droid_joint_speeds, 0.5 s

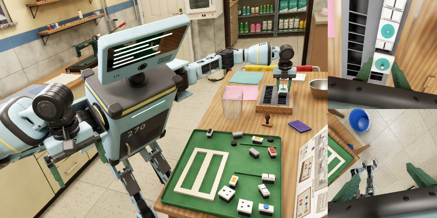R joints 163 68 -95 112 -60 116 -130, 380 -359 337, 0 0 -100, 0 -100 0, 110. L joints 120 92 -88 58 89 -91 -97, 327 783 97, 0 0 -100, 89 45 0, 44. Torso joints 367. Base. Camera 947 -443 757, -73 49 -48, 62 77 -16

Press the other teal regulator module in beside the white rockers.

[0.00, 0.00, 0.00, 0.00, 0.00, 0.00, 0.00, 0.00, -0.08, 0.01, -0.07, 0.02, 0.07, 0.12, 0.02, 0.69, 0.000, 0.000, 0.000, 0.000]
